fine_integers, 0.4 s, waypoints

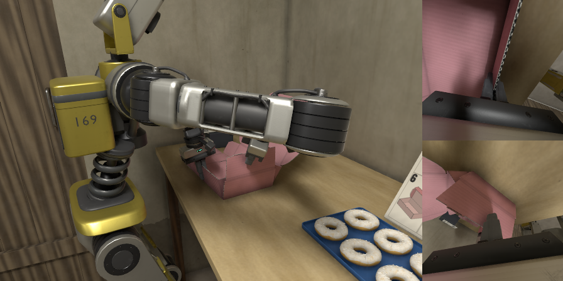R 353 -100 134, 4 56 -83, -68 -59 -44, 0. L 285 83 30, 17 -1 -99, -98 6 -17, 3. Base. Camera -119 -773 477, 43 84 -32, 88 -47 -5
35286,-10025,13412,-23803,9457,2345,0,28527,8340,3035,-20658,21986,-1827,270,0,0,0

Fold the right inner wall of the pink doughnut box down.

36194,-8401,14011,-25444,7052,1382,0,28995,8208,3070,-21452,22964,5,0,7,1,2
